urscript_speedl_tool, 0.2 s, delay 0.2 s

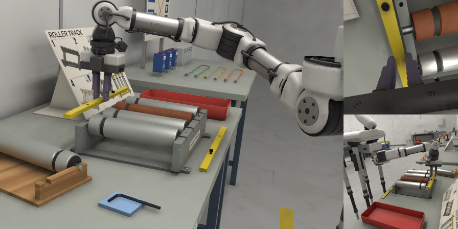R -173 263 1074, 0 100 1, 96 0 -28, 17. Base. Camera 377, 2 27 96, 100 -9 0

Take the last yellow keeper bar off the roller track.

speedl(in_tool([0.000, -0.011, 0.153, 0.00, 0.00, 0.00]), a=5)
rq_move(254)
set_base([0.000, 0.000, 0.00])
